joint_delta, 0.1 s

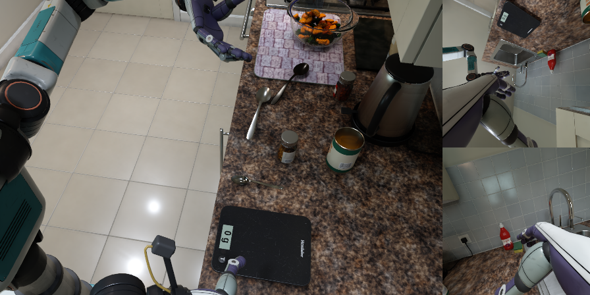R joints 50 22 -23 126 24 -89 87, 566 -60 274, 46 70 -55, 87 -46 15, 93, tips 15 -10 122, 21 103 119, 4 105 123, -13 105 119, -28 101 98. L joints 58 100 -30 114 -26 36 -3, 479 329 443, 87 -33 37, 0 75 66, 93, tips 15 10 122, 21 -103 119, 4 -105 123, -13 -106 119, -28 -102 98. Torso joints 404. Camera 525 -251 824, -10 61 -78, 99 16 0

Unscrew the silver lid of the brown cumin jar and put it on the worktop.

R501500500500500500500500 L577450404465668370516500i500500500m500500500l500500500
